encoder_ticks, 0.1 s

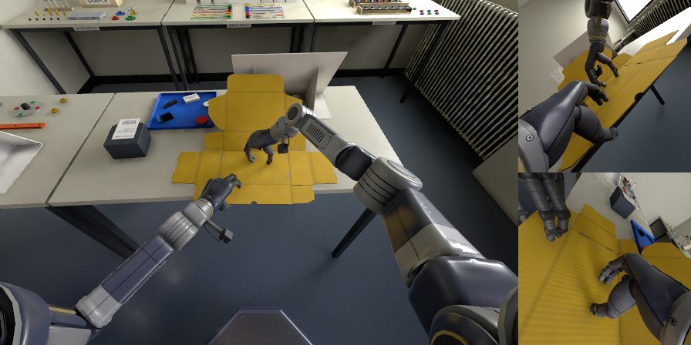R joints 4 68 -68 29 98 -59 -67, 638 8 869, 2 6 -100, 25 97 7, 44, tips 15 5 124, 24 63 126, 6 64 126, -10 40 66, -21 39 60. L joints 86 30 -119 104 1 -24 27, 486 88 863, 45 -21 -87, -78 37 -50, 56, tips 15 -11 125, 24 -82 125, 6 -82 125, -10 -40 66, -21 -39 60. Torso joints 608. Base. Head 0 52. Camera 104 1 1463, 62 0 -78, 0 -100 0
2096,2818,1277,2374,3159,1376,1289,44,15,5,124,24,63,126,6,64,126,-10,40,66,-21,39,60,3025,2394,695,3236,2063,1772,2360,56,15,-11,125,24,-82,125,6,-82,125,-10,-40,66,-21,-39,60,608,0,0,2048,2049,2635

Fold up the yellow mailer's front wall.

2097,2799,1290,2361,3172,1386,1254,37,15,6,124,24,58,125,6,58,126,-10,40,66,-21,39,60,2947,2414,777,3249,2108,1730,2351,47,15,-11,125,24,-82,125,6,-82,125,-10,-41,66,-21,-39,60,607,0,0,2048,2051,2634
